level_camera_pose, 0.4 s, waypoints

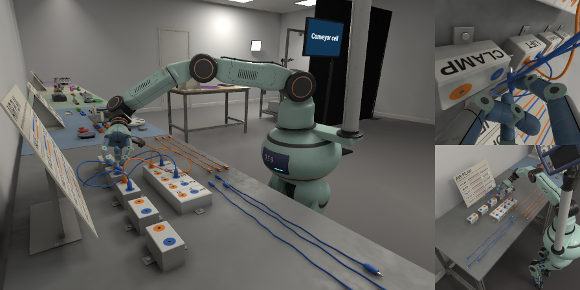R -322 310 786, 18 58 -80, 20 -81 -54, 26, tips 0 28 102, 15 9 147, -15 8 146. Base. Camera 390, 0 30 95, 100 -1 0
R420578447518558420520419446026t500500500i500500500m500500500 B500500500

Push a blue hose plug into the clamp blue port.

R418571453518558420520419446026m500501501
